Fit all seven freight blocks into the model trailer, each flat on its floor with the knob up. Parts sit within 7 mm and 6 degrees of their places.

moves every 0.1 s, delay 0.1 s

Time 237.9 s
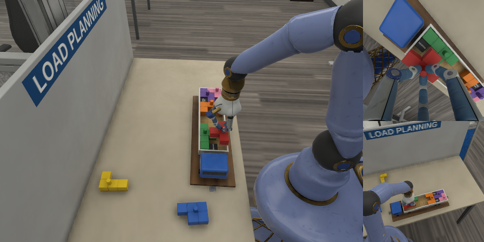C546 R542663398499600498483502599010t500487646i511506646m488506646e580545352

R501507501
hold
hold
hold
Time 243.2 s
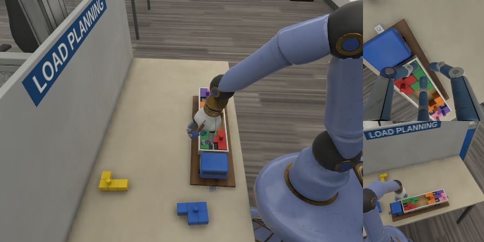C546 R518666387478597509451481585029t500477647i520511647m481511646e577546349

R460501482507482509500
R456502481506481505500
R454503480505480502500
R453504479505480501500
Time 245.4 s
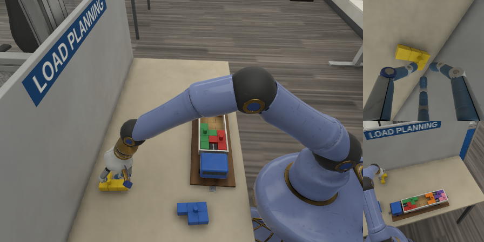C546 R442677355456590503411455506029t500477647i520511647m481511646e537576344

hold
hold
hold
R494503501500500494500
R488506502500500486500
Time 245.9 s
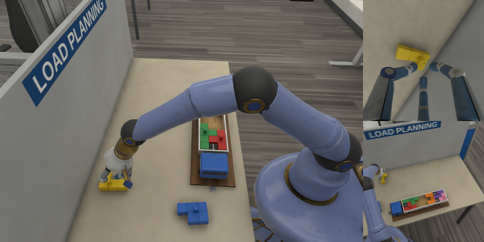C546 R442677355455590503411455506029t500477647i520511647m481511646e537575344

R486511501499500481500
R489513501499500479500
R494515501499500482500
R498517500499500487500t500503500i497499500m502499500
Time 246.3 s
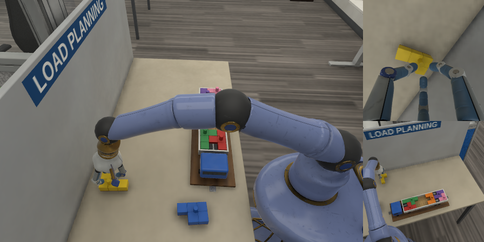C546 R438681356480598502402480507029t500477647i520511647m481511646e527594345

R500516500500500493500t500505500i495498500m504498500
R501513500t500505500
R500508501t500505500i495497500m504498500
Rt500505500i495497500m504498500
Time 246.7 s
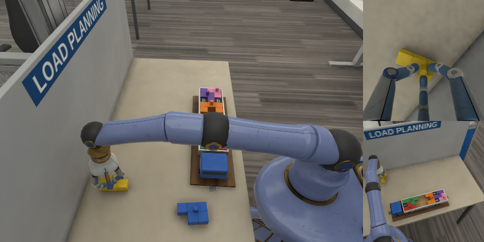C546 R438688356493600501400493507022t500481647i516510647m483510646e522611347

Rt500505500i495497500m504498500
R500499500t500505500i495497500m504498500
Rt500501500i499499499m502499500
Rt500506497i492495495m507496496
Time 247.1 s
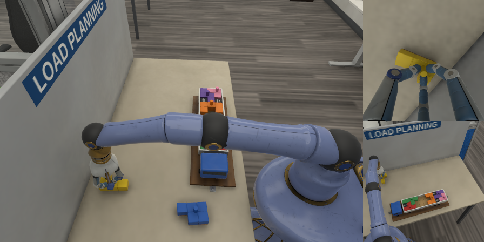C546 R438689356493600501401493507013t500486647i512508648m487508647e522611347

Rt500512494i484491490m515491491
Rt500516491i479488486m520488487
R500498500t500513493i483490489m516490490
R500496500t500510494i486492492m513492492
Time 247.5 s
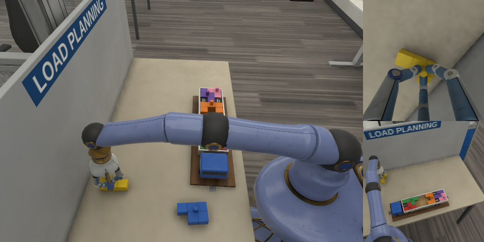C546 R438689356493600501401493507010t500488646i511507646m488507646e522611347

R500492500
R501488500
R501484500m514493492
R500483500t500511494i486492491
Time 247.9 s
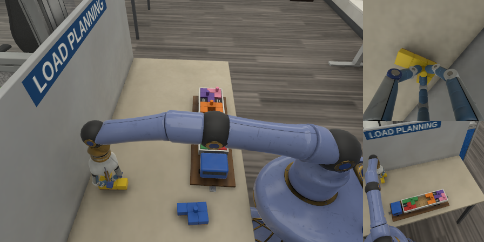C546 R438685356493600501401493507010t500487646i511506646m488507646e522609347

R500485500t500513493i484491490m516491490
R500488500t500514492i482490488m518490488
R501493500t500515492i481489488m519490488
hold
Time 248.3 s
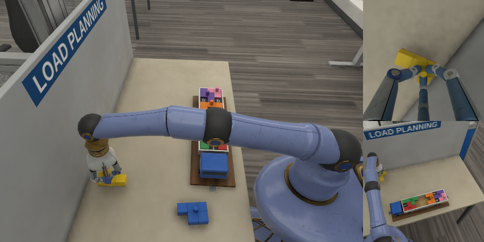C546 R438679356493600501401493507010t500487646i511506646m488507646e523607347

hold
hold
R503484501500495499500
R507470505500490499500
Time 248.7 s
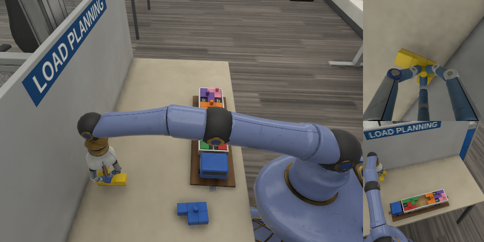C546 R438678356493600501400493506010t500487646i511506646m488507646e523606347

R518464512500487499500
R529466519501484499500
R538473523501482498500e527446504
R542481525501480498500e528453506
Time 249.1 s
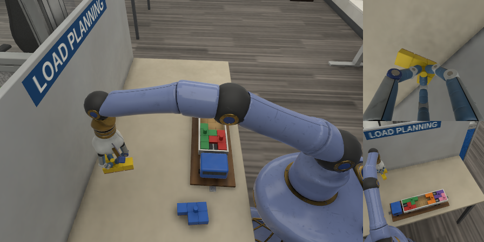C546 R447663362494600501401494484010t500487646i511506646m488507646e529590349

R542489526501480498500
R542494526501480498500
R540497525500480498500
R539499524500480498500
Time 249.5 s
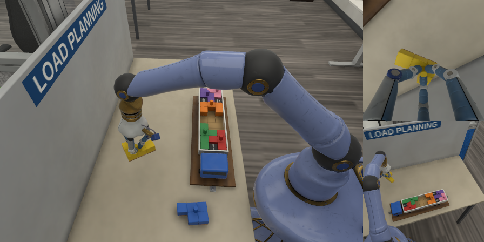C546 R466659373495600500411496455010t500488646i511506646m488507646e542571352

R538500524500480498500
R538500524500480498500
R539499524500480498500
R539499524500480498500
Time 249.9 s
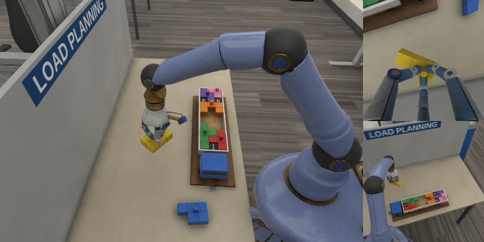C546 R483659383497600498429497430010t500488646i511506646m488507646e552562358

R540499525500480498500
R541500526500480499500i481490488m519489487
R543500527499480499500
R545499528499480499500
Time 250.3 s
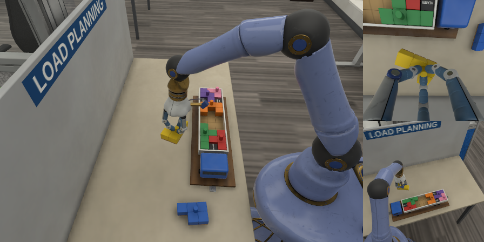C546 R501659394499600497454497411010t500488646i511506646m488507646e563555363

R545499528499482499500
R546500529499484499500
R546500529499487500500
R545500528499490500500
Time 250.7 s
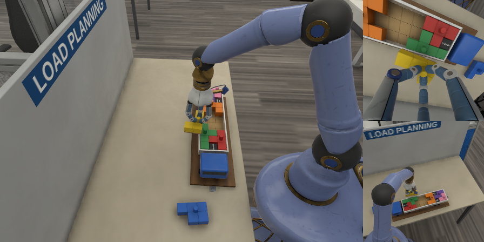C546 R522659407500600495479495402010t500487646i511506646m488507646e573551368

R544502527499492500500
R540505525499495500500
R530509519
R520512512
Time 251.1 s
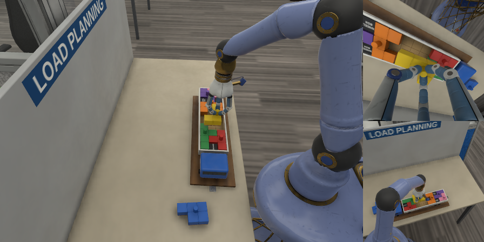C546 R540661418499600493488493401010t500487646i511506646m488507646e581550371

R510513506
R503512502
R500507500
R500502500
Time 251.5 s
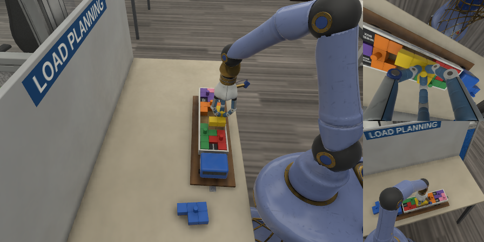C546 R544666420500600493488493401010t500487646i511506646m488507646e581551375

hold
hold
R500500499501501500500
R501501498502501500500
R501501498503501501500
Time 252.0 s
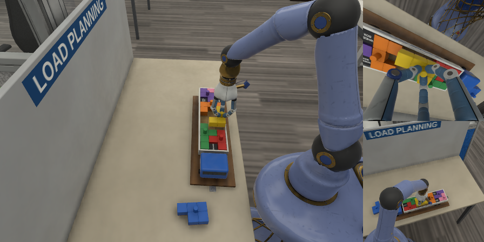C546 R544667420500600494488494401010t500487646i511506646m488507646e581551374

R500503499
R500505499500501500500
R500505500
R500504500i481491488m519488487
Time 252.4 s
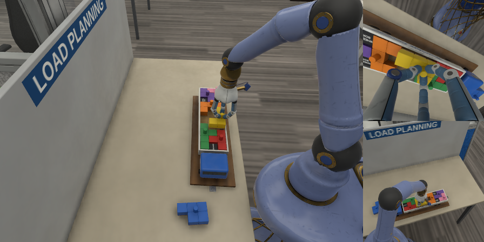C546 R544668419499600496487496401010t500487646i511506646m488507646e581551374

R500504500
R500505500
R500505500
R500504500
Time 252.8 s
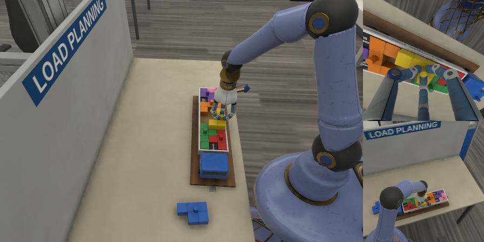C546 R544671419499600496486496401010t500487646i511506646m488507646e580552375

R500505500
R500505500
R500505500
R500504500
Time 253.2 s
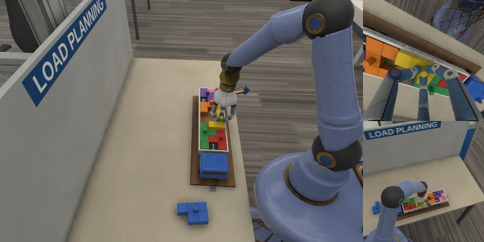C546 R544673419499600496486496401010t500487646i511506646m488507646e579552376

R500504500
R500505500
R500505500
R500504500
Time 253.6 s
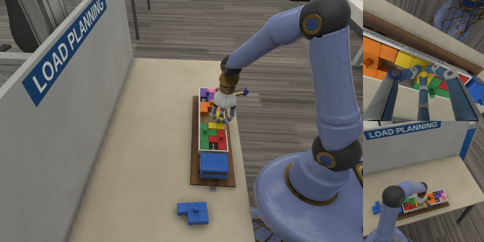C546 R544675419499600496486496401010t500487646i511506646m488507646e578553378

R501502500
hold
R500500500
hold
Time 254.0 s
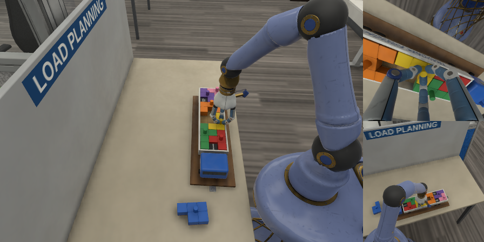C546 R544676419499600496486496401010t500487646i511506646m488507646e578554378

Rt500511495i485493492m515491491
Rt500504498i495498497m505497497
Rt500499500i501500500m499500500
Rt500499500i501501500m499501500
Rt500498500i501501500m499501500
Rt500498500i502501500m498501500
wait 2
R500498499t500498500i503502500m499501500
R499487497501499500500t500494500i506503500m496503500
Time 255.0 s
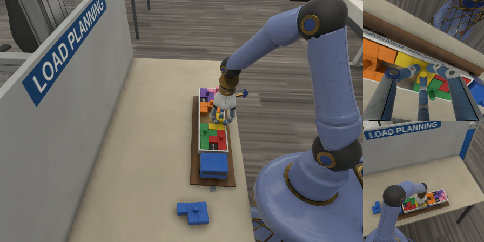C546 R544676419499600496486496401017t500484646i514508646m485509646e578554378

R498476492501498501500t500494500
R493477475503495503500m496502500
R488485459506490505500t500498500i502501500
R486492452507488506500
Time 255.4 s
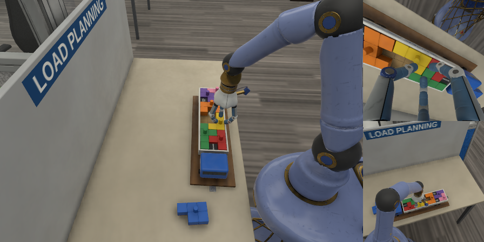C546 R542668412496600500493500400028t500478646i519511646m481511646e582549371

R486496451505487506500
R486499451503487504500
R486500451502486503500
R485502451500486501500
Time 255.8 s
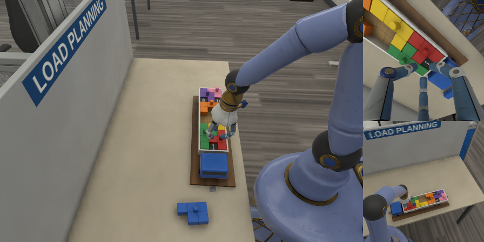C546 R535667390488599507512508401030t500477646i520511646m480511646e588544358

R485504451499485500500
R485506452499485499500
R485507452499485499500
R485508452499485500500
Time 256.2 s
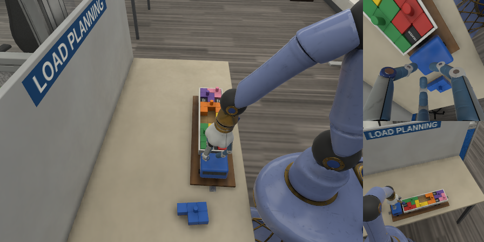C546 R529669369487599504534508406030t500477646i520511646m480511646e587544353

R485509452499485502500
R486510452499485504500
R487511452500485505500
R488511458500487506500
